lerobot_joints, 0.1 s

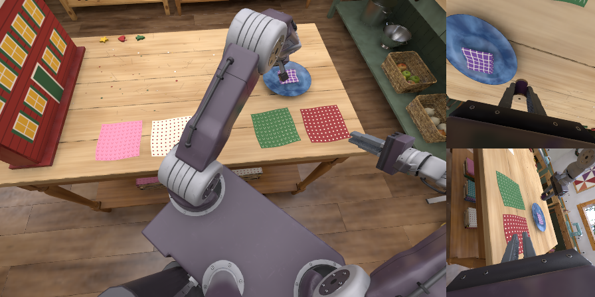R joints 15 54 93 74 64 -40, 531 -81 92, 26 82 -50, 35 40 84, 12. L joints 7 48 81 -42 33 74, 601 344 86, 35 40 -85, -75 66 1, 29. Torso joints 607. Camera -9 40 698, 34 28 -90, 64 -77 0
{"right_j1.pos": 15.2, "right_j2.pos": 53.7, "right_j3.pos": 93.2, "right_j4.pos": 74.3, "right_j5.pos": 63.9, "right_j6.pos": -40.3, "right_grip.pos": 11, "left_j1.pos": 6.6, "left_j2.pos": 48.0, "left_j3.pos": 81.1, "left_j4.pos": -41.5, "left_j5.pos": 32.9, "left_j6.pos": 73.9, "left_grip.pos": 26, "t1.pos": 607.2}

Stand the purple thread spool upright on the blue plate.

{"right_j1.pos": 15.2, "right_j2.pos": 53.7, "right_j3.pos": 93.2, "right_j4.pos": 74.3, "right_j5.pos": 64.0, "right_j6.pos": -40.3, "right_grip.pos": 11, "left_j1.pos": 0.6, "left_j2.pos": 52.2, "left_j3.pos": 73.8, "left_j4.pos": -39.6, "left_j5.pos": 37.8, "left_j6.pos": 76.1, "left_grip.pos": 18, "t1.pos": 607.2}
